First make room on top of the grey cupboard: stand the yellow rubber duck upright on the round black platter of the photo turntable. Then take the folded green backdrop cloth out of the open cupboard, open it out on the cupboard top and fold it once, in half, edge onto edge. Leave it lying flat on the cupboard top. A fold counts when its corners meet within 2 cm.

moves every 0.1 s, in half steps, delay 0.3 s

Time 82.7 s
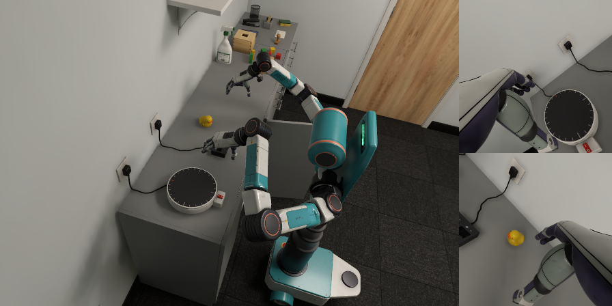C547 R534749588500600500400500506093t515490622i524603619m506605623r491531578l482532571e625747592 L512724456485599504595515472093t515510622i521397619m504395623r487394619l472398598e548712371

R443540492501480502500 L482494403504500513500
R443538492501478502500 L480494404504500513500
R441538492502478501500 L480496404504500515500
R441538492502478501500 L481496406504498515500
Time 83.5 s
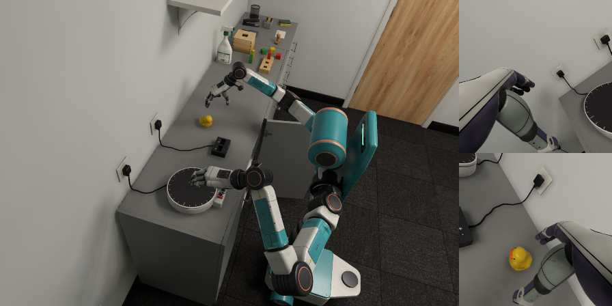C547 R507767584500600500404500472093t515490622i524603619m506605623r491531578l482532571e603753584 L503721413463592511589539474093t515510622i521397619m504395623r487394619l472398598e573732340

R483510499501494502500 L495496470501500504500
R494504500 L499498488
hold
R500500500
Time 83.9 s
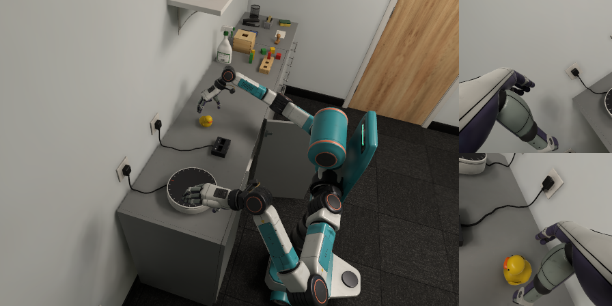C547 R498774583500600500408500460093t515490622i524603619m506605623r491531578l482532571e593753577 L499720397455588513585547475093t515510622i521397619m504395623r487394619l472398598e585738334

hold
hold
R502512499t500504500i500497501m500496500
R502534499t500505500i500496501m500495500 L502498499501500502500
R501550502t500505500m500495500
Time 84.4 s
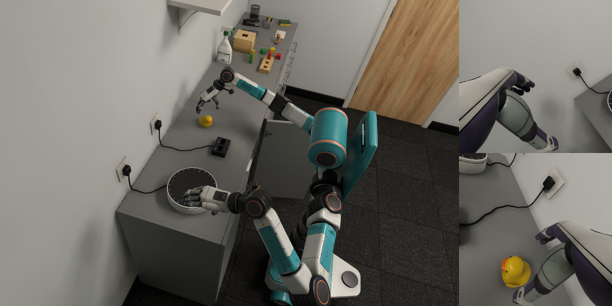C547 R497775583500600500409500459093t515490622i524603619m506605623r491531578l482532571e592753576 L498720396455588514585547476093t515510622i521397619m504395623r487394619l472398598e586738333

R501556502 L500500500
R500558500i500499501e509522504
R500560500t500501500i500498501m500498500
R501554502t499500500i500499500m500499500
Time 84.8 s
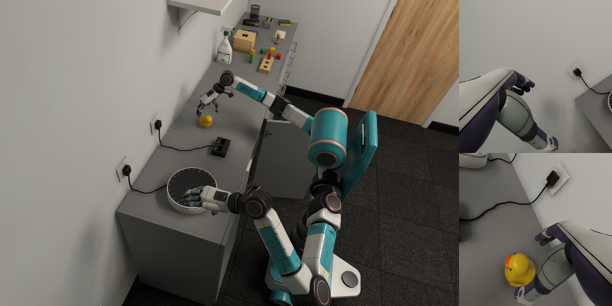C547 R497782583500600500409500459090t515495622i524600620m506600623r491531578l482532571e593757577 L499720396454588514584548476093t515510622i521397619m504395623r487394619l472398598e586738333

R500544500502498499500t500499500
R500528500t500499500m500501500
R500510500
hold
